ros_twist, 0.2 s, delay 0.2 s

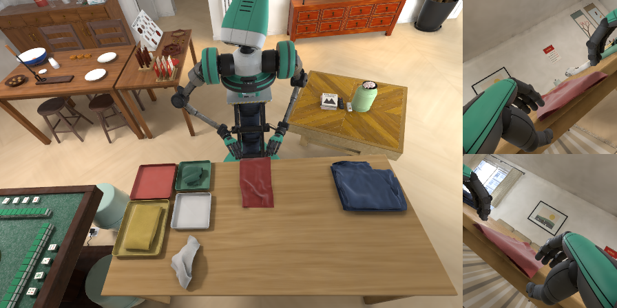R 343 -79 7, 71 35 -61, 55 27 79, 40, tips 15 19 125, 21 74 126, 4 74 126, -12 75 122, -27 77 109. L 342 103 7, 71 -35 -62, -55 27 -79, 40, tips 15 -19 124, 21 -74 126, 4 -75 126, -12 -75 122, -27 -77 109. Base. Camera 1188 -18 1108, -61 -8 -79, -1 100 -9

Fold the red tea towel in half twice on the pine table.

right_twist: {linear: {x: 0.013, y: 0.010, z: -0.011}, angular: {x: 0.00, y: 0.00, z: 0.00}}
right_gripper: {position: 0.040}
right_thumb: {thumb_x: 0.000, thumb_y: 0.000, thumb_z: 0.000}
right_index: {index_x: 0.000, index_y: 0.000, index_z: 0.000}
right_middle: {middle_x: 0.000, middle_y: 0.000, middle_z: 0.000}
right_ring: {ring_x: 0.000, ring_y: 0.000, ring_z: 0.000}
right_little: {little_x: 0.000, little_y: 0.000, little_z: 0.000}
left_twist: {linear: {x: 0.014, y: -0.002, z: -0.001}, angular: {x: 0.00, y: 0.00, z: 0.00}}
left_gripper: {position: 0.040}
left_thumb: {thumb_x: 0.000, thumb_y: 0.000, thumb_z: 0.000}
left_index: {index_x: 0.000, index_y: 0.000, index_z: 0.000}
left_middle: {middle_x: 0.000, middle_y: 0.000, middle_z: 0.000}
left_ring: {ring_x: 0.000, ring_y: 0.000, ring_z: 0.000}
left_little: {little_x: 0.000, little_y: 0.000, little_z: 0.000}
cmd_vel: {linear: {x: 0.000, y: 0.000}, angular: {z: 0.00}}
